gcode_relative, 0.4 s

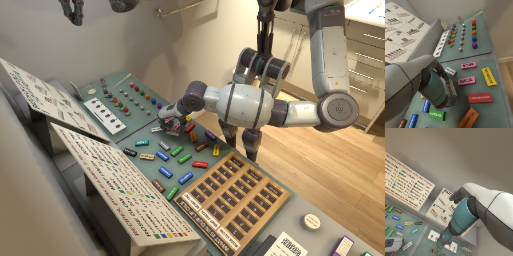R 696 -121 547, 0 0 -100, 100 0 0, 119, tips 21 -13 152, 30 130 154, 6 130 155. L 588 -2 54, 1 0 -100, -48 88 -1, 33, tips 22 -21 153, 22 -94 154, 8 -55 85. Camera 1001 579 782, -47 -52 -71, -71 70 -4

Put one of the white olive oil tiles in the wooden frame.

T2 G91 G1 X25.2 Y71.3 Z26.5 A0.1 B0.2 C-7.5 S17.9
T2 M100 (thumb) -0.4 -1.1 -0.1
T2 M100 (middle) 0.3 -0.1 -4.7
